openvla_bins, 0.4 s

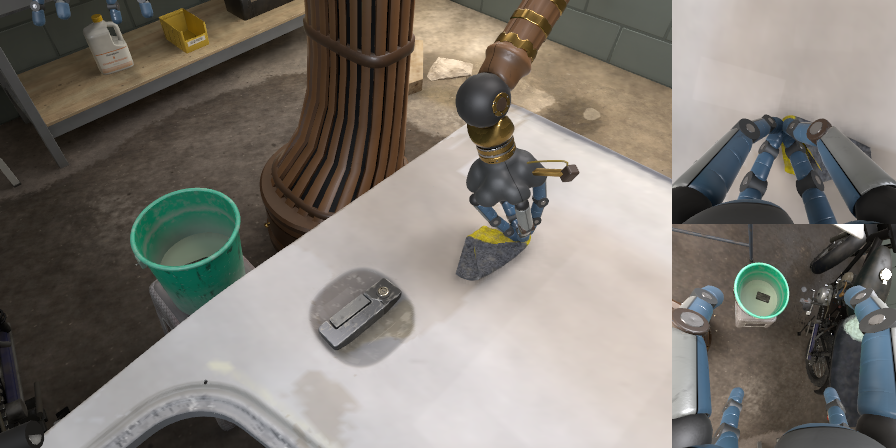R -486 -421 995, 7 94 34, -100 6 4, 195, tips 0 -110 179, 109 0 179, 0 109 179, -109 0 179. L 342 11 927, 41 71 57, 13 57 -81, 0, tips 0 10 180, 12 -2 181, 2 -10 181, -8 -1 182. Camera 1599, -4 -66 -75

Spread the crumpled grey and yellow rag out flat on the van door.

128 128 128 128 128 128 255 128 128 128 128 128 128 128 128 128 128 128 128 129 128 128 128 128 128 0 128 128 128 128 128 128 128 128 128 128 128 128
